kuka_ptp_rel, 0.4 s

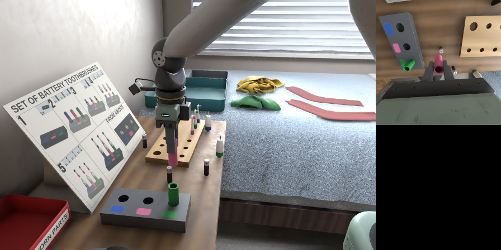R joints 18 28 -5 99 3 53 -24, 526 -192 124, 0 0 -100, 0 -100 0, 22. Torso joints 469. Base. Camera 386 398 467, 15 -89 -43, -99 -17 -1

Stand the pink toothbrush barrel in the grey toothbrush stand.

PTP_REL {A1 -8.00, A2 0.52, A3 1.29, A4 -0.93, A5 -0.75, A6 0.37, A7 9.62}
GRIP(0.3)
